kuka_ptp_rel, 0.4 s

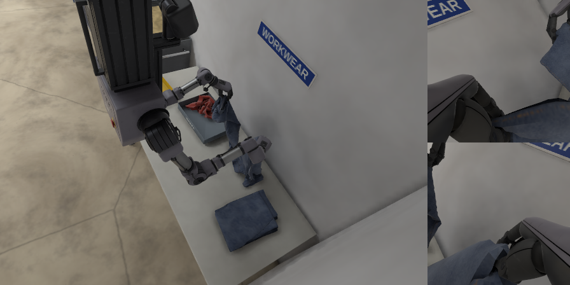R joints 19 8 90 40 -59 -35, 629 -227 1205, 32 20 -93, 79 49 38, 0, tips 23 61 116, 24 82 129, 5 47 126, -13 68 122, -33 69 110. L joints 22 -3 92 33 -65 -38, 631 140 1228, 30 -23 -92, -73 56 -38, 2, tips 14 -32 124, 21 -49 125, 5 -49 127, -11 -45 121, -28 -48 109. Torso joints 793. Base. Camera -182 -748 2415, 39 43 -81, 86 -48 16

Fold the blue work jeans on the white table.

R: PTP_REL {A1 -7.16, A2 -0.44, A3 4.69, A4 -2.22, A5 -0.03, A6 0.24}
L: PTP_REL {A1 -6.93, A2 -0.18, A3 4.39, A4 -0.71, A5 -0.80, A6 -2.06}
L: GRIP(0.0)
